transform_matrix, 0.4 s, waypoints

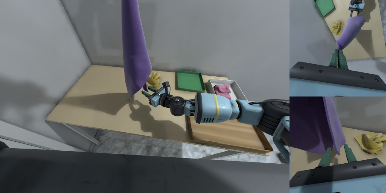R 559 12 132, 67 70 -26, 72 -69 0, 40. L 563 75 584, 42 -8 -90, -61 71 -35, 4. Base. Head 3 52. Camera 173 4 560, 62 3 -78, 5 -100 0
right matrix: 0.176 0.723 0.668 0.559 0.186 -0.691 0.698 0.012 0.967 0.001 -0.257 0.132; gripper: 0.040
left matrix: -0.675 -0.607 0.419 0.563 -0.694 0.715 -0.084 0.075 -0.248 -0.348 -0.904 0.584; gripper: 0.004
base: 0.000 0.000 0.000
head: 0.051 0.900

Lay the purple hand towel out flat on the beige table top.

right matrix: 0.177 0.723 0.668 0.560 0.186 -0.691 0.698 0.013 0.967 0.001 -0.257 0.136; gripper: 0.022
left matrix: -0.675 -0.608 0.419 0.563 -0.695 0.714 -0.084 0.075 -0.248 -0.348 -0.904 0.584; gripper: 0.006
